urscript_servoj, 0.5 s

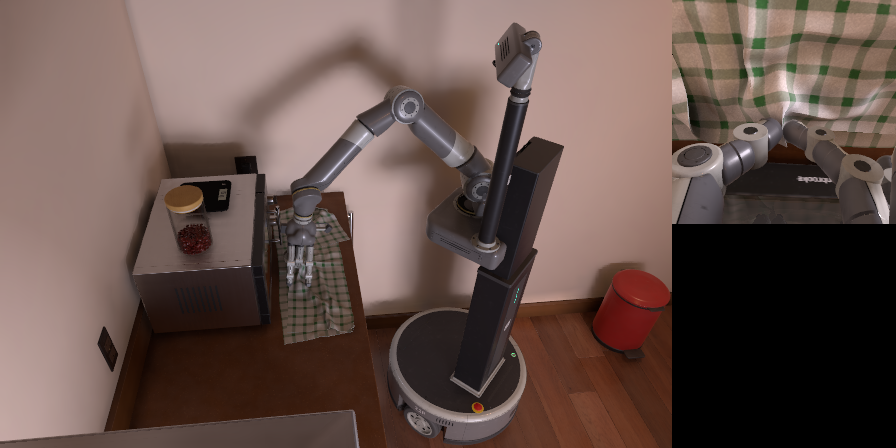R joints -36 40 26 93 -36 49 -80, 433 518 978, 10 14 -98, -74 67 3, 0, tips 0 -14 177, 30 106 172, 0 9 179, -30 100 174. Torso joints 805. Camera -479 1373 2166, 50 -58 -64, -77 -64 -1
servoj([-0.6196, 0.6918, 0.4459, 1.6290, -0.6364, 0.8539, -1.3929])
rq_move(255)
set_thumb([0.000, -0.014, 0.177])
set_index([0.030, 0.106, 0.172])
set_middle([0.000, 0.009, 0.179])
set_ring([-0.030, 0.100, 0.174])
set_torso([0.805])

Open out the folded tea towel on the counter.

servoj([-0.5958, 0.6217, 0.4670, 1.7206, -0.6148, 0.8587, -1.3920])
set_thumb([0.000, -0.006, 0.174])
set_index([0.030, 0.111, 0.168])
set_middle([0.000, -0.002, 0.175])
